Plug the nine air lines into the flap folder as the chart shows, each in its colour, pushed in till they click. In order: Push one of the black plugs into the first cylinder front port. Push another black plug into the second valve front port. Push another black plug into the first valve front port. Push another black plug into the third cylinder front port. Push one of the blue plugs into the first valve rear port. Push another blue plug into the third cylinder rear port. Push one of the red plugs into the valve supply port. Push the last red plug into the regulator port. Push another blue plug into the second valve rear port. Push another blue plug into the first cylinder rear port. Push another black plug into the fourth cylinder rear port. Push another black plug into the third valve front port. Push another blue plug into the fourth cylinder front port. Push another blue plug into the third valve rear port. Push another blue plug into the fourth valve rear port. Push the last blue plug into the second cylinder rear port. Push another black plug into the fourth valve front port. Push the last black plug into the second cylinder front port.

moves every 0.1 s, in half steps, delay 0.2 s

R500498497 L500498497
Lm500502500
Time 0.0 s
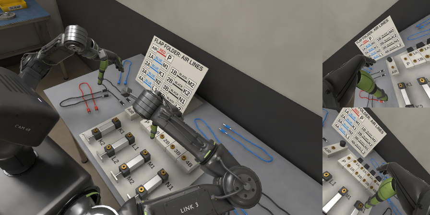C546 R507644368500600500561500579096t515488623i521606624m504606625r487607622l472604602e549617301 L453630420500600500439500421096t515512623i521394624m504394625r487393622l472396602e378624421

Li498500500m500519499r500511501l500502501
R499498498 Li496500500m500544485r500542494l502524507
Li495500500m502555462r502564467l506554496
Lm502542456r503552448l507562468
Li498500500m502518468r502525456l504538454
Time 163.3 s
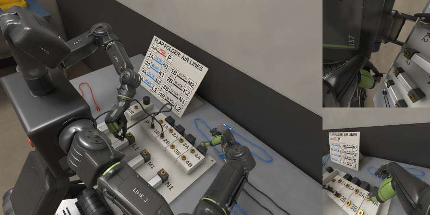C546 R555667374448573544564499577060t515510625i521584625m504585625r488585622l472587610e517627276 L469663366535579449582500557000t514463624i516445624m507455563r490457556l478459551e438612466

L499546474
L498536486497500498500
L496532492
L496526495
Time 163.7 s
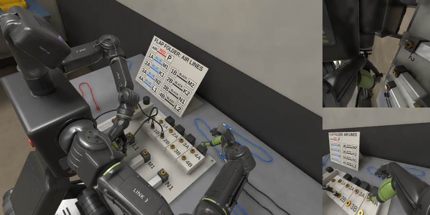C546 R555667373448573544564499577060t515510625i521584625m504585625r488585622l472587610e517627276 L470676355539573444582500557000t514463624i516445625m507455563r490457556l478459551e444622461

L498520499501500498500
L498510499
hold
hold
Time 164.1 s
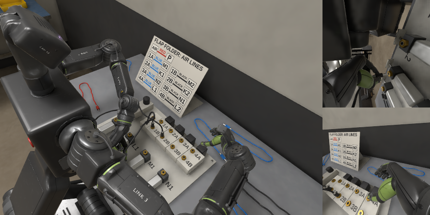C546 R555667374448573544564499577060t515510625i521584625m504585625r488585622l472587610e517627276 L470682354539572443582500557000t514463624i516445625m507455563r490457556l478459551e445626460

hold
hold
hold
L499496502t504469485
hold
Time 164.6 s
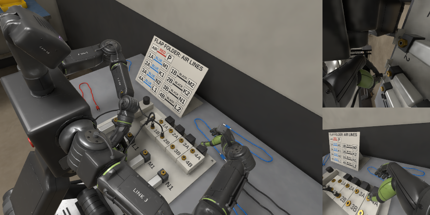C546 R555667374448573544564499577060t515510625i521584625m504585625r488585622l472587610e517627276 L470682354539572443582500557000t515463624i516445625m507455563r490457556l478459551e445626459

hold
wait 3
L498504499509500502500
L499506494516500505500
L499504494512500504500
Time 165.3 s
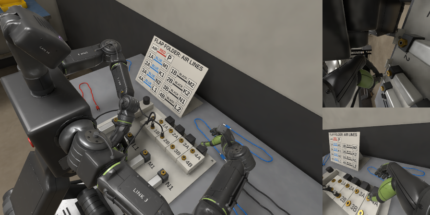C546 R555667374448573544564499577060t515510625i521584625m504585625r488585622l472587610e517627276 L470682354539572443582500557000t514463624i516445625m507455563r490457556l478459551e445626460

hold
hold
hold
hold
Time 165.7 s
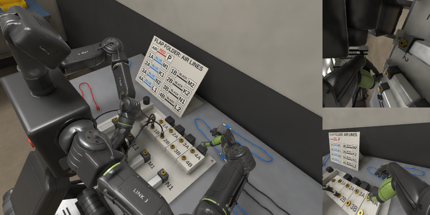C546 R555667373448573544564499577060t515510625i521584625m504585625r488585622l472587610e517627276 L470684353537578449582498557000t514463624i516445625m507455563r490457556l478459551e448621456

hold
hold
hold
hold
hold
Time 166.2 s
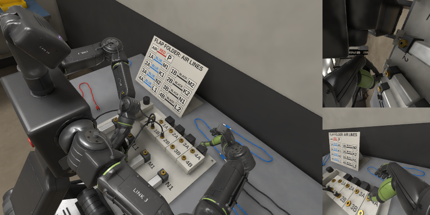C546 R555667374448573544564499577060t515510625i521584625m504585625r488585622l472587610e517627276 L470684353537577449582498557000t514463624i516445625m507455563r490457556l478459551e448621456

L494498501t503469485
L494500501
hold
hold
L496500502
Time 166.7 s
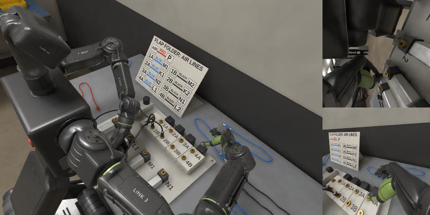C546 R555667374448573544564499577060t515510625i521584625m504585625r488585622l472587610e517627276 L470684353537577449582498557000t514463624i516445625m507455563r490457556l478459551e448621456

L496504502
L497506500
L498506499
L496506499
L496508499
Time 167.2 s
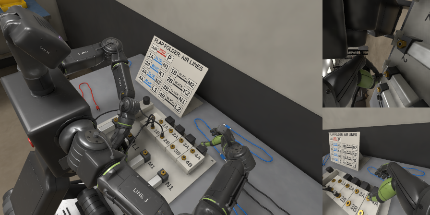C546 R555667374448573544564499577060t515510625i521584625m504585625r488585622l472587610e517627276 L470685354537577449582498557000t514463624i516445625m507455563r490457556l478459551e448622456

hold
hold
hold
hold
